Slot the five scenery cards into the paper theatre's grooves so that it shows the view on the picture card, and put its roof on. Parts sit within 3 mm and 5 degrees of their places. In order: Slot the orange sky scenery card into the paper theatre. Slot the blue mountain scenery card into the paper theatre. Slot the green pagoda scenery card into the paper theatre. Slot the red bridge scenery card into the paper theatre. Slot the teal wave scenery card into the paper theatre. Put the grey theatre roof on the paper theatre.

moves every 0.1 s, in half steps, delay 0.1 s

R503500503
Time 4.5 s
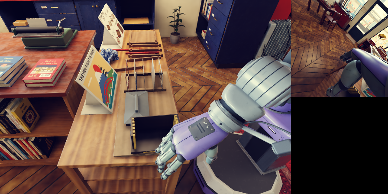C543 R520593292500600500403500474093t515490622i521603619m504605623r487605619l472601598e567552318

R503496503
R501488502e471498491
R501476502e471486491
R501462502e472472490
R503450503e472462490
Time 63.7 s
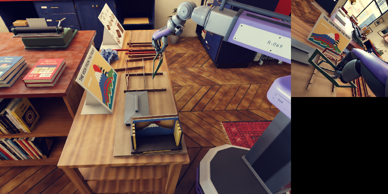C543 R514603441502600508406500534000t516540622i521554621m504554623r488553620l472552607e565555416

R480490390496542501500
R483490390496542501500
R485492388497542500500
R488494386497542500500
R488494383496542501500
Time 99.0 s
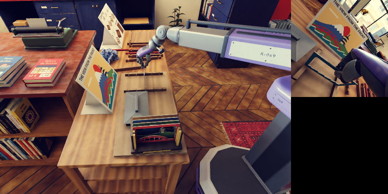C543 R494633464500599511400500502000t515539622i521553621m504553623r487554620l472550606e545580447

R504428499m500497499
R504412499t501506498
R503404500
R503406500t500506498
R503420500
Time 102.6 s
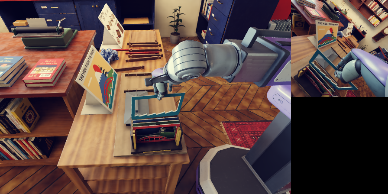C543 R509597352498600502475498597000t515539622i520554621m504553623r487552619l472550606e548550332

R500520476497510500500
R501520492
R501516502
R501514504
R501512504
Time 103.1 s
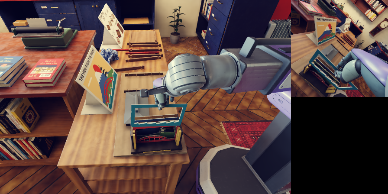C543 R509601348498600501481499598000t515539622i520554621m504553623r487552619l472550606e547553329

R501512504
R503510503
R503508503
hold
R503504500
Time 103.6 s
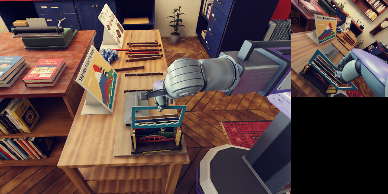C543 R509603348498600501480499598000t515539622i520554621m504553623r487552619l472550606e547555330

hold
hold
hold
hold
hold
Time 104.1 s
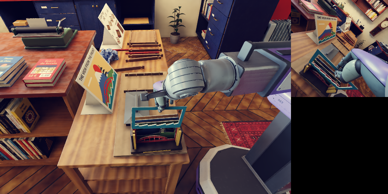C543 R509604348498600501480499598000t515539622i520554621m504553623r487552619l472550606e547555329

R501502504
hold
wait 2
R500504503
R500510506
R500514506500500497500
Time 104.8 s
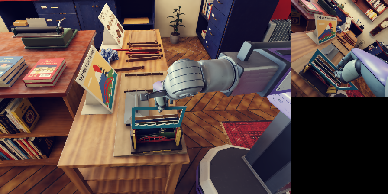C543 R509604348498600501480499598000t515539622i520554621m504553623r487552619l472550606e546556330

R501514504
R500510503
R501508502
R501504502
hold
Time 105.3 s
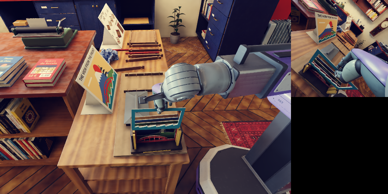C543 R509607349500600501480499598000t515539622i520554621m504553623r487552619l472550606e546558330

hold
R503502503500502503500
R504504502
R503512500
R503518500498500501500
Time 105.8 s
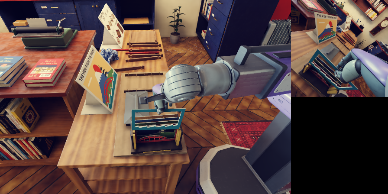C543 R509608349498600501481499598000t515539622i520554621m504553623r487552619l472550606e546559330

R507518502498500504500
R513512502
R514508501
R511506501
R507504502
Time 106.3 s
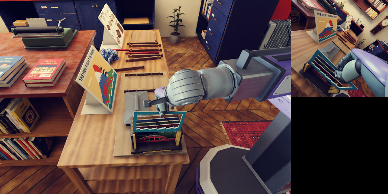C543 R511611349497600500481499598000t515539622i520554621m504553623r487552619l472550606e549561330

hold
hold
R501502502
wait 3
R504498502
R505498503
R503500503500498497500
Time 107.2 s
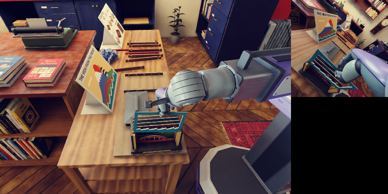C543 R511611349497600500481499598000t515539622i520554621m504553623r487552619l472550606e550561330

R497506503500498494500
R494512502499500493500
R493514501499500493500
R494514500499500493500
R496512501500500494500
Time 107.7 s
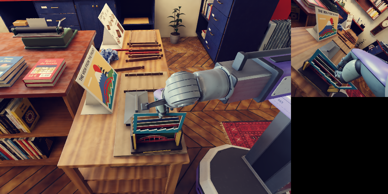C543 R510613349502600500480501598000t515539622i520554621m504553623r487552619l472550606e546563330

R498508501
hold
hold
hold
R498510501502500496500
R493520501505500490500
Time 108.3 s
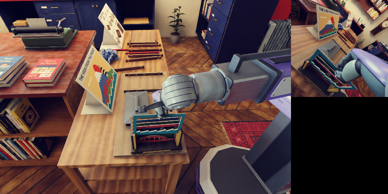C543 R509615349504600500481500598000t515539622i520554621m504553623r487552619l472550606e544564330

R491534502511500491500
R494544502513500494500
R501554502517500498500
R503556500517500501500
R502554499517500501500
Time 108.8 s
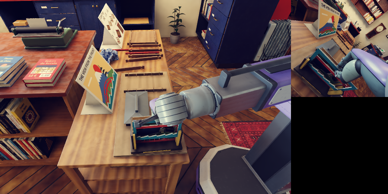C543 R508625349508599512481490598000t515539622i520554621m504552623r487552619l472550606e541575325

R502552499517500501500t500504499m500499500
R502542499517500501500t500502500i500499500m500499500
R502534499514500501500t500500499i500501500m500501500
R502522499508500501500t500500499r500501500l500501500
R502514499t500499499i500501500m500501499l500502500
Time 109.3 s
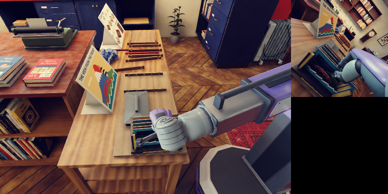C543 R508634348508597524481478596001t515538622i520555621m504552623r487552619l472551606e540586320

R500508500t500499500i500501500m500502500r500502500
Rt500498500i500502500m500504500r500503500l500502501
R501502502500500500500i500501500
Rt500499500m500505501
Rt500501500m500505502
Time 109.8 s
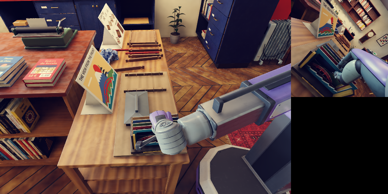C543 R508635348508597524481477595004t515536622i520556621m504554621r487555619l472553607e540587319

R501496504t500501500m500505502
R501486504m500506503
R501470502t500495500i500505501m500514502r500508500l500506501
R502450496t500492500i500510501m500519501r500511500l500511501
R500444497500498500500t500491500i500510501m500519500r500511500l500515501
R498448504500494500500m500505500l501508500
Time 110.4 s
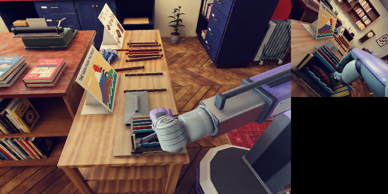C543 R508628348508597524481478596020t515531622i520563622m504570623r487564619l472561608e540580319

R495462518499486498500m500497500
R489476530497478497500m500494500r500501500l500504500
R486488544497472497500l500504500
R482496553496466495500
R480500560495460497500
